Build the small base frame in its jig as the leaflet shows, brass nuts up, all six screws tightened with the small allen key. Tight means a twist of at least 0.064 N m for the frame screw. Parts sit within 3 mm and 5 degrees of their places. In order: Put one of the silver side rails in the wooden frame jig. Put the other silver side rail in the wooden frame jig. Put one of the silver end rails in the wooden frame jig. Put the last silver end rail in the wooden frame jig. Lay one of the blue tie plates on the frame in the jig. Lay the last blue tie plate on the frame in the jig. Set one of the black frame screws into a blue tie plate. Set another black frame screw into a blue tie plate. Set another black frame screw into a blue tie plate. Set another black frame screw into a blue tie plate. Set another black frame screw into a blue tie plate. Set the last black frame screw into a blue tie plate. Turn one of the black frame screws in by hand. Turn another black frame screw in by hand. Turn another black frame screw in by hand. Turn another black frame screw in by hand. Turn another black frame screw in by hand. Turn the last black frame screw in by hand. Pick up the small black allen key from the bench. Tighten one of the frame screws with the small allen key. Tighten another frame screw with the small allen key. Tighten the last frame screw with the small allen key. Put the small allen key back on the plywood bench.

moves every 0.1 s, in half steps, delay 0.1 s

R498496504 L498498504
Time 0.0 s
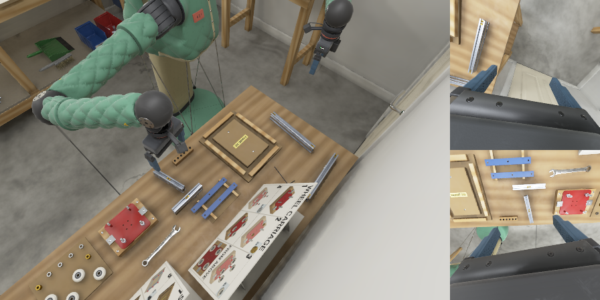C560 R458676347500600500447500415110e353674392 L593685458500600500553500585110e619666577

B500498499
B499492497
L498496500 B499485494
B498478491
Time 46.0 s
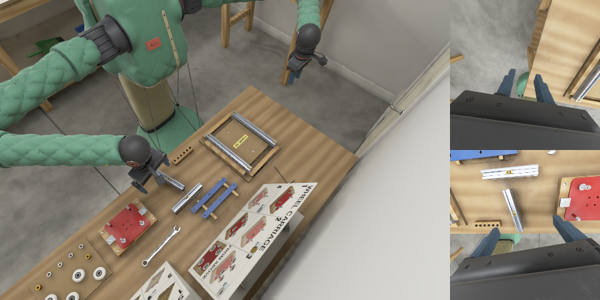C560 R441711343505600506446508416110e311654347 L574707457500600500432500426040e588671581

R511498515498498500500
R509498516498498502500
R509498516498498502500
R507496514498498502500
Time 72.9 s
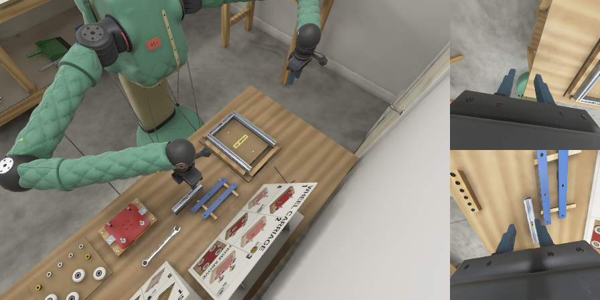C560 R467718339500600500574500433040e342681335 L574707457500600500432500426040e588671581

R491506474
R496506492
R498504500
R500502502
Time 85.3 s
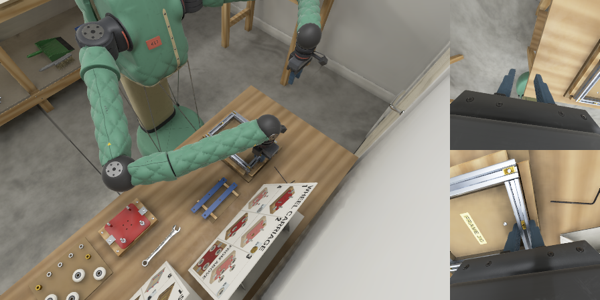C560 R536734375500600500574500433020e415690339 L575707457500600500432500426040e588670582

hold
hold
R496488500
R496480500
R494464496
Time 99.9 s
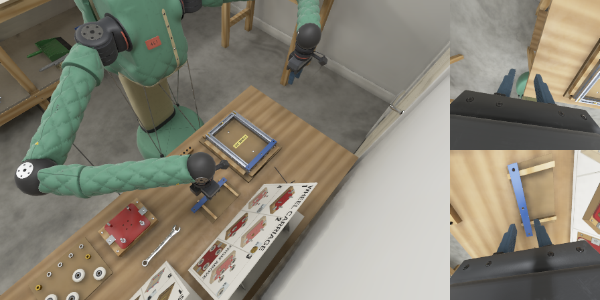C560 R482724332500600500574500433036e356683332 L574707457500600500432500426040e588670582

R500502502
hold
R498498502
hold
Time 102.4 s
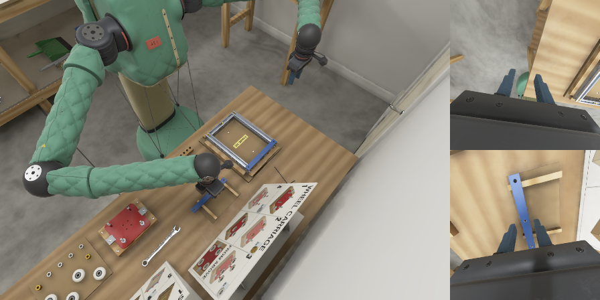C560 R486732337500600500574500433036e360686332 L574707457500600500432500426040e588670582

hold
R500498500
hold
hold
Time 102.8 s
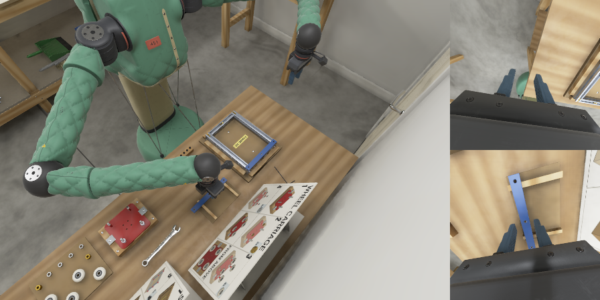C560 R486732337500600500574500433036e360686332 L574707457500600500432500426040e588670582

R498506502
R498516502
R498522502
R498522500
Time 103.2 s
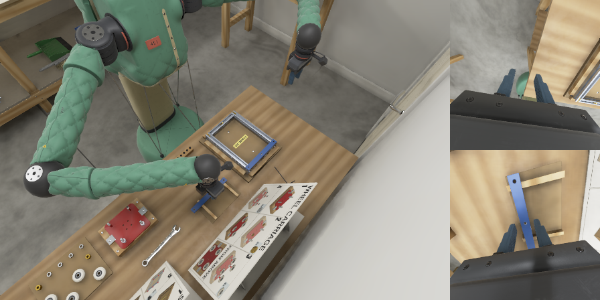C560 R486735337500600500574500433036e360687333 L574707457500600500432500426040e588670582

hold
R498502502
hold
R498498502500500500475
hold
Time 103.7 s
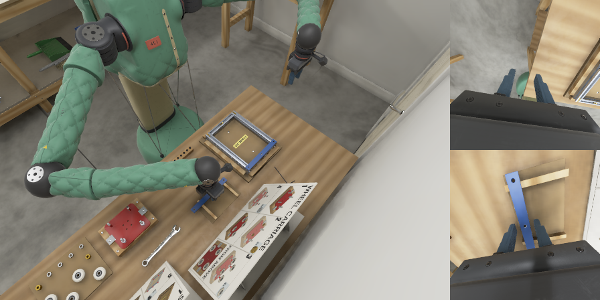C560 R486737337500600500574500433036e359689333 L574707457500600500432500426040e588670582

hold
hold
hold
hold
R500486502e510492497
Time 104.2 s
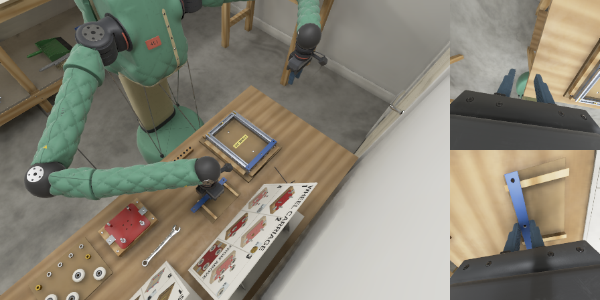C560 R486738337500600500574500432019e359689333 L574707457500600500432500426040e588670582

R500472502
R500450502
R498436502
R498442502
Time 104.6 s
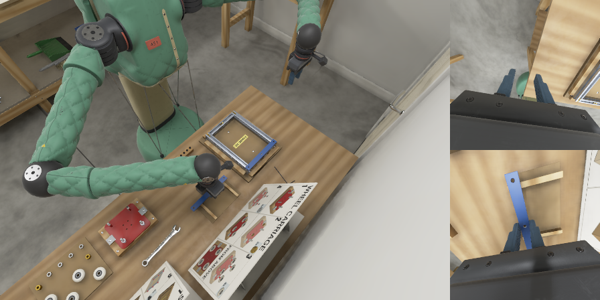C560 R486731337500600500574500433019e360686332 L574707457500600500432500426040e588670582

R498462502
R500480500
hold
hold
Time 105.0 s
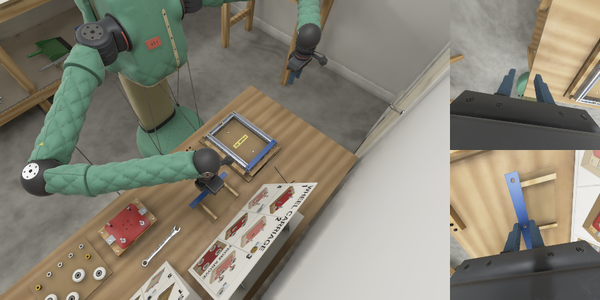C560 R486724337500600500574500433019e360683332 L574707457500600500432500426040e588670582

hold
R499496514
R502494528
R505490550
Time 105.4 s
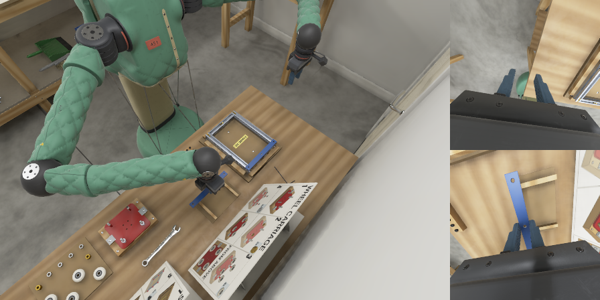C560 R486724338500600500574500432019e360683332 L574707457500600500432500426040e588670582

R508488570
R511486590
R513486601500500500500e544500498
R512486606
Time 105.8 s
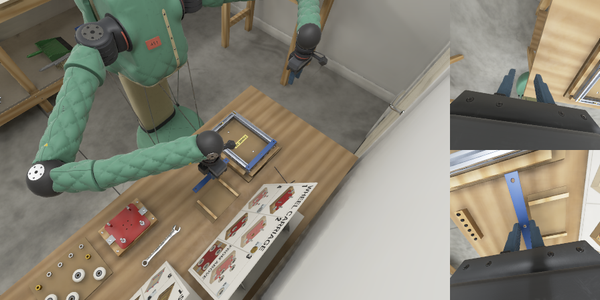C560 R488722354500600500574500432019e364684332 L574707457500600500432500426040e588670582

R512486606
R512488606
R514492605
R514498603
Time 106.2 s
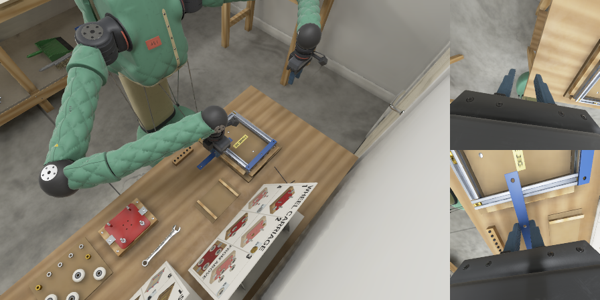C560 R491720376500600500574500432019e373684331 L574707457500600500432500426040e588670582

R512502604e566508504
R512504606
R512506602
R509508598
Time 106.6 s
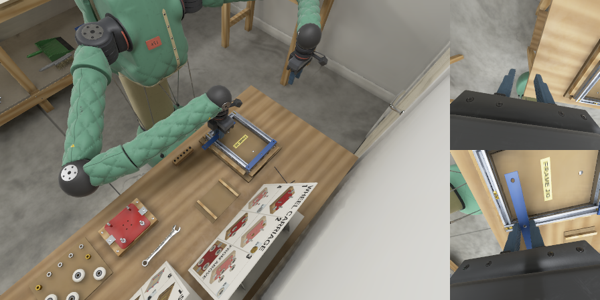C560 R495721397500600500574500432019e387685332 L575707457500600500432500426040e588670582

R509508586
R505508562
R502508536
R499510518
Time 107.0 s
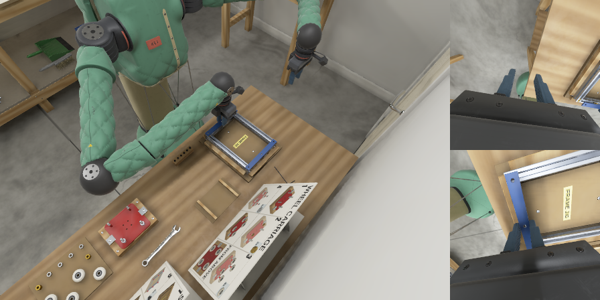C560 R497724413500600500574500432019e400688335 L575707457499600500432500426040e588670581

R498508506
R496506500
hold
R498500500
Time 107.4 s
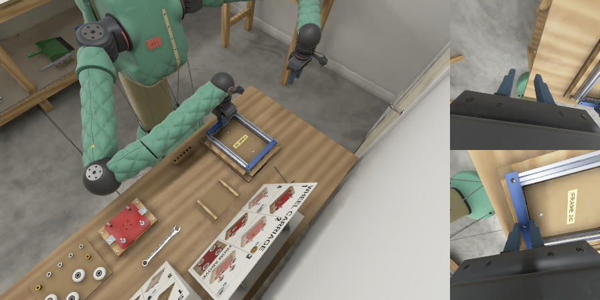C560 R497726414500600500574500432019e402689335 L575707457500600500432500426040e588670581

hold
hold
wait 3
R494498498
hold
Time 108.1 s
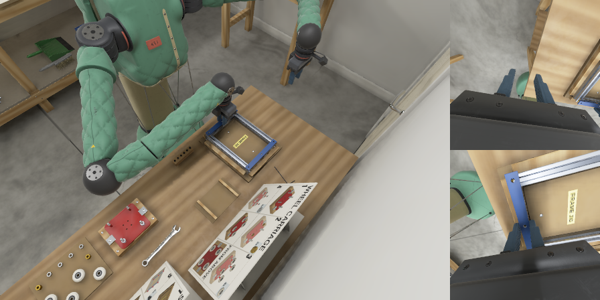C560 R497726414500600500574500432019e402689335 L575707457499600500432500426040e588670582

hold
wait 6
R496500500
R496504500
R496506500
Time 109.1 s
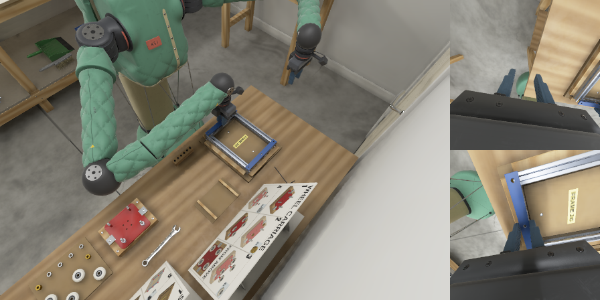C560 R497726414500600500574500432019e401690335 L575707457499600500432500426040e588670582

R498506500
R498504500
R498504500
R498502500
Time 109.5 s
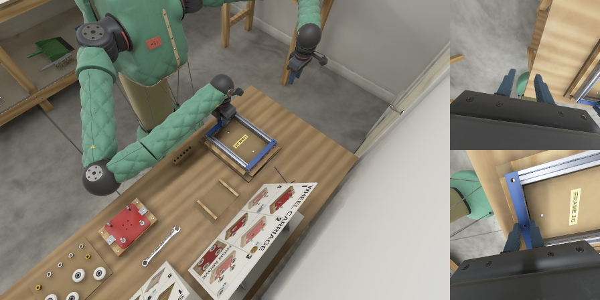C560 R497728414500600500574500432019e401691335 L575707457499600500432500426040e588670582

R498502500
hold
hold
R496500500500500500517
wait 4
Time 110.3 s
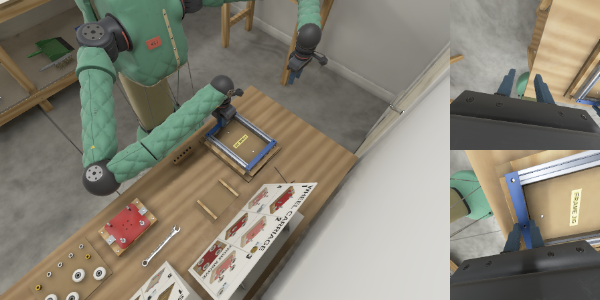C560 R497729414500600500574500432019e401691335 L575707457499600500432500426040e588670582

hold
hold
R498496500
R498494500
R498490500
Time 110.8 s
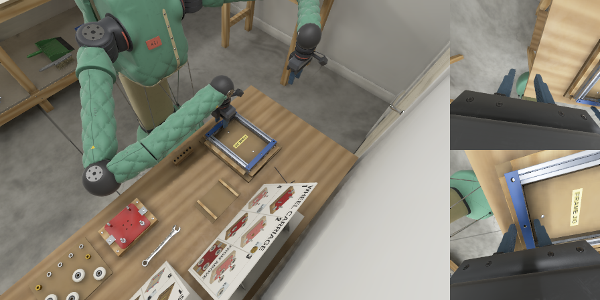C560 R496729414500600500574500432036e401691335 L575707457499600500432500426040e588670581

R496484498
R494476496500498498500
R483472489500494498480
R467472480500486500500
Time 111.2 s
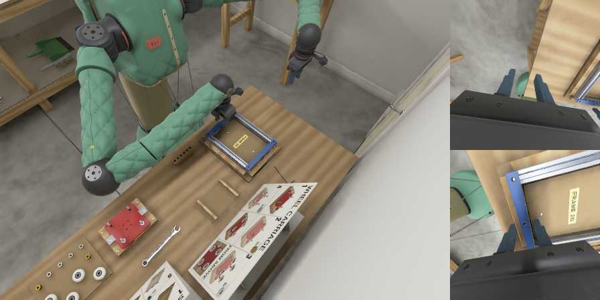C560 R496726414500600500574500433036e400690335 L575707457499600500432500426040e588670582

R448476465500478500500
R431480450500470500500e409486485
R421490442500466500500e393486488
R417496440500462500500e385490492
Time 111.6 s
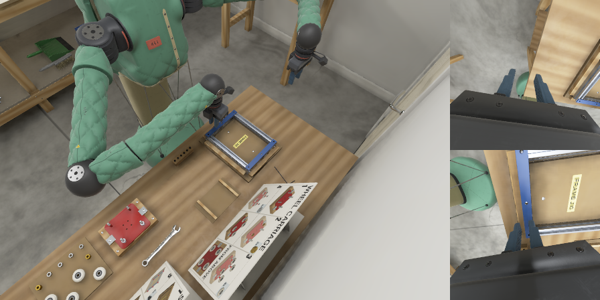C560 R487722407500600500583500445016e387686332 L575707457499600500432500426040e588670581

R419504442500464502500e390498498
R427514444500466502500e394498502
R441524455500472500500e414502507
R456534468500480500500e440514509
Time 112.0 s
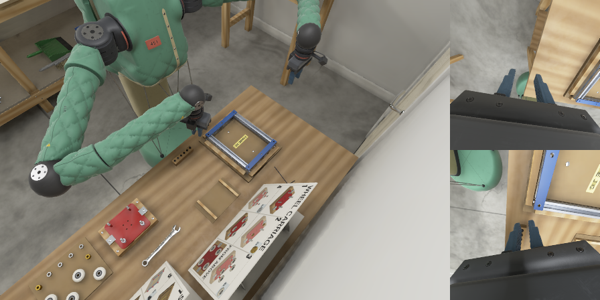C560 R470723395500600500595500468016e363684332 L574707457500600500432500426040e588670582

R475536483500490500500e464518506
R488534495
R496526500498498500500
R500516502
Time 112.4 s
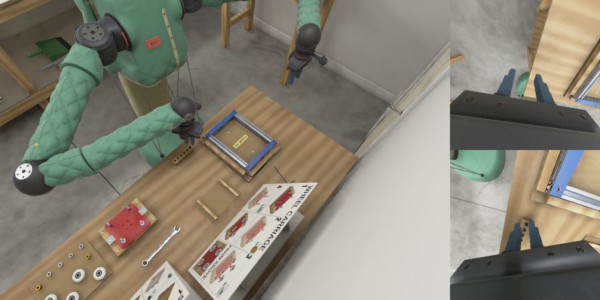C560 R464730390500600500597500477016e352687333 L574707457500600500432500426040e588670582

R500508502
R498504502
hold
hold
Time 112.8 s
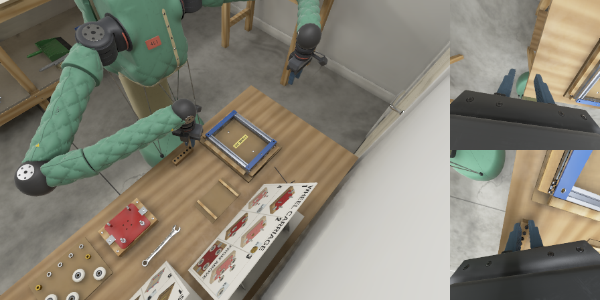C560 R464733390500600500598500478016e352688334 L574707457500600500432500426040e588670581

hold
hold
hold
R500496502
hold
R500498502
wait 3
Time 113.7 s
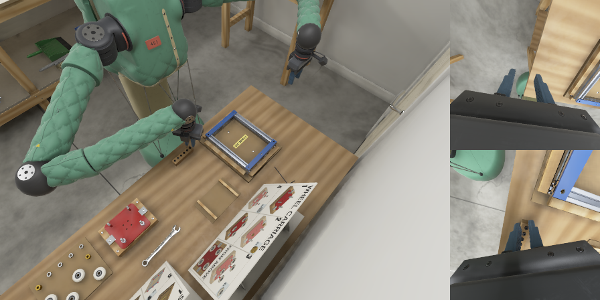C560 R464733390500600500598500478016e353688333 L574707457500600500432500426040e588670581

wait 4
R498500494
R495504486
R495508488
R498510496
R500508500
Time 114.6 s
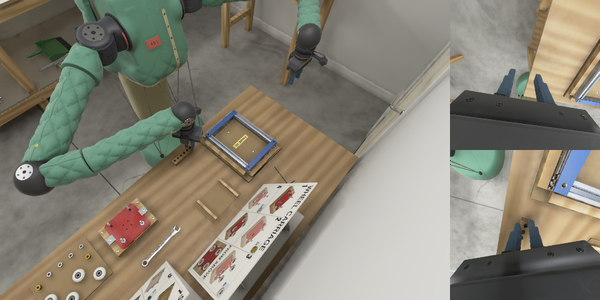C560 R464735388500600500598500478016e351688334 L574707457500600500432500426040e588670581

R500504500
hold
hold
R498498502500500500484
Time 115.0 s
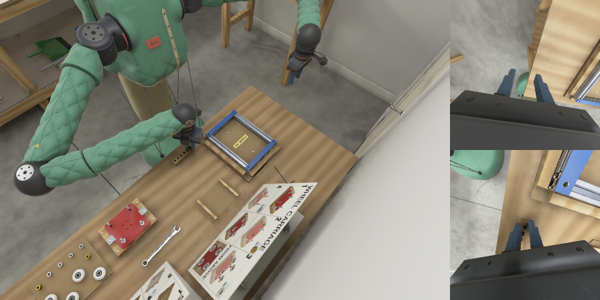C560 R464736388500600500598500478016e351689334 L574707457500600500432500426040e588670581

hold
hold
hold
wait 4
R498484502
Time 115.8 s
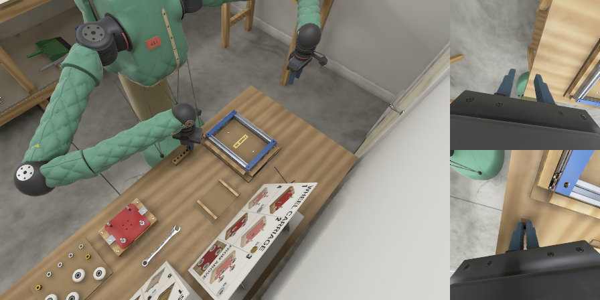C560 R464736388500600500598500478007e351689334 L574707457500600500432500426040e588670581

R498468502
R498446500
R498430500
R498438502
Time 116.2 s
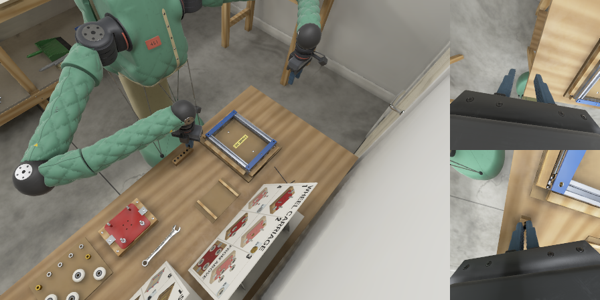C560 R464731388500600500598500478007e351687334 L574707457500600500432500426040e588670581

R500456502
R500478502
hold
hold
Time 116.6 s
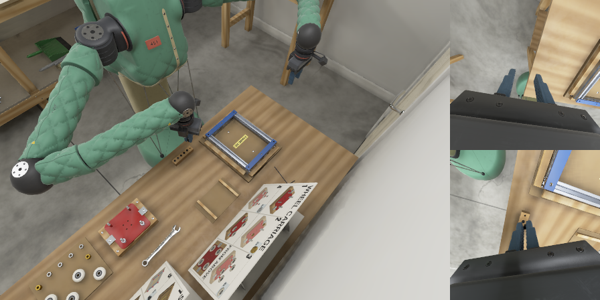C560 R464721388500600500598500478007e353683333 L574707457500600500432500426040e588670581

hold
R507496510
R517494519e538502496
R536492536e570500494
R555490551
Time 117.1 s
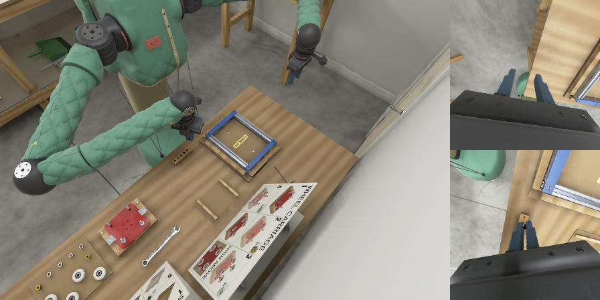C560 R466721390500600500598500478007e356683333 L574707457500600500432500426040e588670582

R572486568
R578486574
R580488578
R580492578e629504513
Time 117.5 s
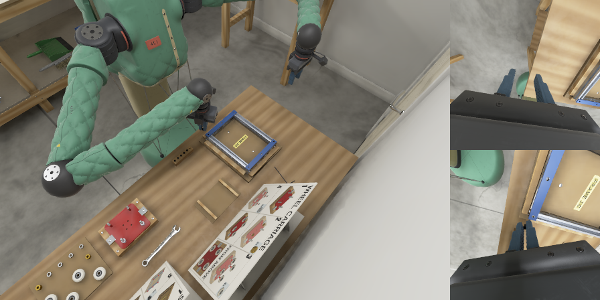C560 R480719402500600500598500478007e379684332 L575707457500600500432500426040e588670581

R582498580
R578504576
R574508570
R568508564
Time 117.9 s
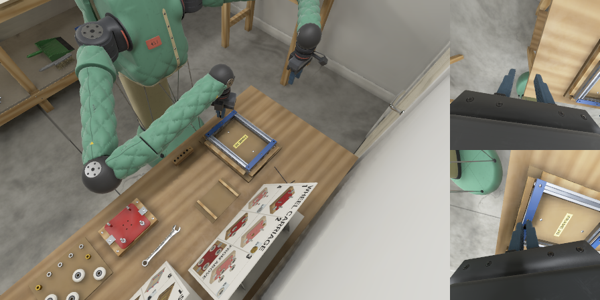C560 R498719418499600499598501478007e406685336 L575707457499600500432500426040e588670582

R551508549
R534508534
R515506517
R502506506
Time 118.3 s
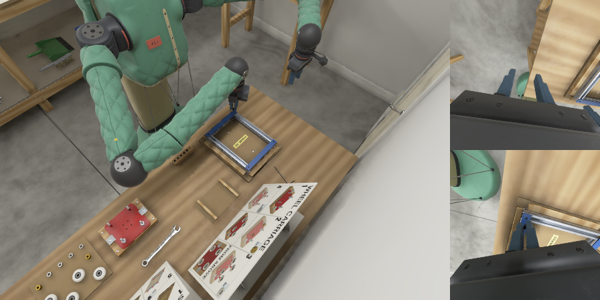C560 R510721429499600500598500478007e423687341 L575707457499600500432500426040e588670581

hold
R498500500
hold
R498498500
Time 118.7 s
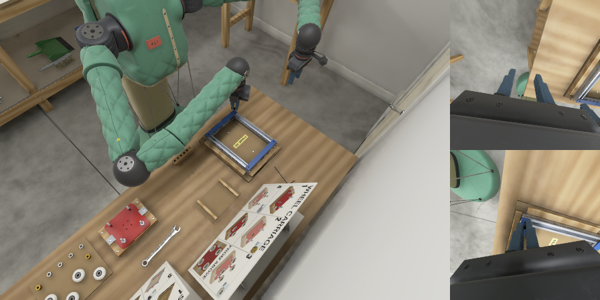C560 R511722430500600500598500478007e424687342 L574707457500600500432500426040e588670581

hold
hold
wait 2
R496498498
hold
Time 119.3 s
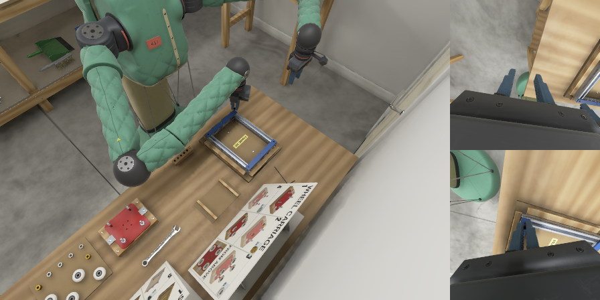C560 R511722430500600500598500478007e424687342 L575707457499600500432500426040e588670581

hold
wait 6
R496502500
R496508498
R496510498
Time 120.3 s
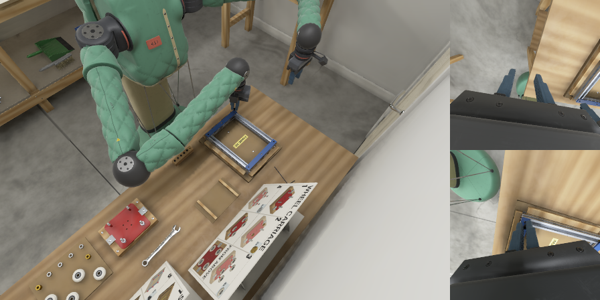C560 R510723430500600500598500478007e424688342 L575707457499600500432500426040e588670581

R496510500
R498510500
R498508500
R498504500
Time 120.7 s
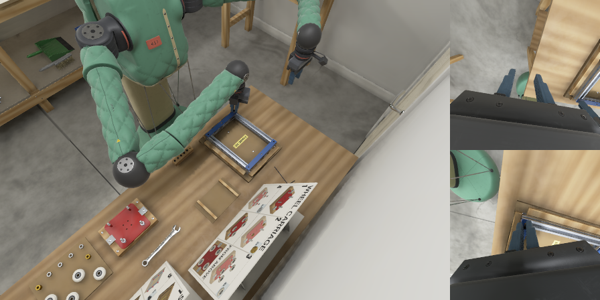C560 R510726430500600500598500478007e423689342 L575707457499600500432500426040e588670581

R498502500
R498504500
R496504500
hold
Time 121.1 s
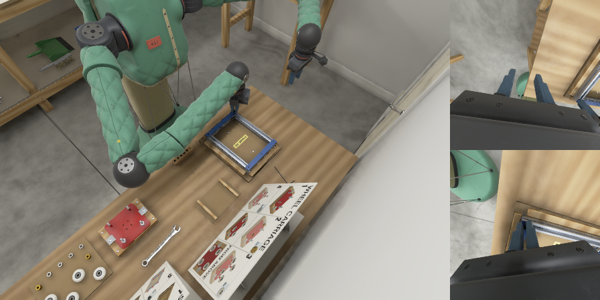C560 R511727430500600500598500478007e423690342 L575707457499600500432500426040e588670581

R496498500
hold
hold
R496498500500500500514
R496498500500500500509
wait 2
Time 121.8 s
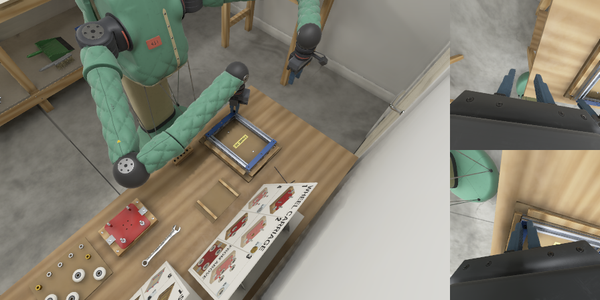C560 R510727430500600500598500478021e423690342 L575707457499600500432500426040e588670581

hold
hold
R498496500
R498492500
R496486498
